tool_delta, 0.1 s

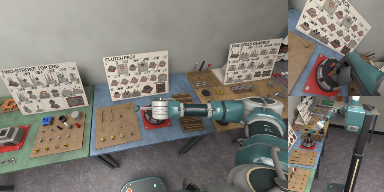R 55 623 359, 1 100 1, 2 -1 100, 1, tips 16 34 124, 16 58 125, 7 44 73, -10 40 65, -22 39 59. Base. Head -11 53. Camera 1528, 0 80 60, 100 0 0

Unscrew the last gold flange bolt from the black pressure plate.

R499499499500500445499t501510496i502489496m500500498r500500497l501500497 B500500500
